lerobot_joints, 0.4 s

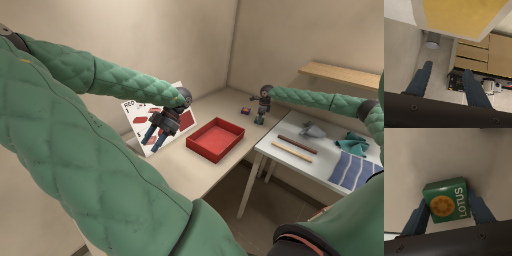R joints 78 59 -87 81 85 -81 -19, 853 -542 21, 0 0 -100, 65 -76 0, 57. L joints 124 34 -130 117 -71 111 1, 611 259 249, -29 71 -64, -93 -37 1, 50. Torso joints 626. Base. Camera 79 349 701, 73 -36 -58, -42 -91 3
{"right_j1.pos": 78.0, "right_j2.pos": 59.4, "right_j3.pos": -87.1, "right_j4.pos": 81.0, "right_j5.pos": 84.7, "right_j6.pos": -81.3, "right_j7.pos": -18.9, "right_grip.pos": 52, "left_j1.pos": 124.1, "left_j2.pos": 33.6, "left_j3.pos": -129.9, "left_j4.pos": 117.5, "left_j5.pos": -70.6, "left_j6.pos": 111.2, "left_j7.pos": 1.1, "left_grip.pos": 45, "t1.pos": 625.7, "forward.pos": 0.0, "left.pos": 0.0, "turn_left.pos": 0.0}

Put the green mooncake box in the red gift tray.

{"right_j1.pos": 80.9, "right_j2.pos": 60.6, "right_j3.pos": -85.5, "right_j4.pos": 84.2, "right_j5.pos": 85.5, "right_j6.pos": -85.7, "right_j7.pos": -17.2, "right_grip.pos": 49, "left_j1.pos": 123.9, "left_j2.pos": 33.6, "left_j3.pos": -129.9, "left_j4.pos": 117.6, "left_j5.pos": -70.7, "left_j6.pos": 111.0, "left_j7.pos": 1.2, "left_grip.pos": 46, "t1.pos": 628.0, "forward.pos": 0.0, "left.pos": 0.0, "turn_left.pos": 0.0}
